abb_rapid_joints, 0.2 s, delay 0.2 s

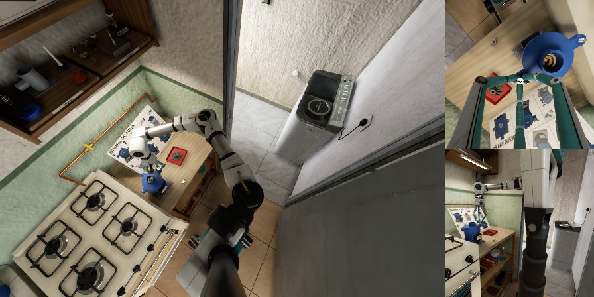R joints 86 32 -99 81 -92 78 -165, 568 -99 967, 0 0 -100, 83 56 0, 11, tips 0 -10 199, 10 7 199, -12 7 199. Torso joints 477. Base. Camera 19 -57 1982, 28 -36 -89, -78 -62 0
MoveAbsJ [85.9,32.2,-99.3,80.9,-92.3,77.9,-164.7], vmax, fine, tool0;
g_MoveTo 11.4;
Set_thumb [0.0,-10.4,199.0];
Set_index [10.2,6.5,198.8];
Set_middle [-11.7,7.2,198.5];
Set_torso [476.7];
Set_base [0.0,0.0,0.0];

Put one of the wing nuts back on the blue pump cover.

MoveAbsJ [85.8,32.1,-99.4,80.9,-92.4,77.7,-164.6], vmax, fine, tool0;
g_MoveTo 0.0;
Set_thumb [0.0,-2.2,196.5];
Set_index [-6.5,0.3,192.9];
Set_middle [6.2,-1.2,191.0];
Set_base [0.0,-0.1,0.0];
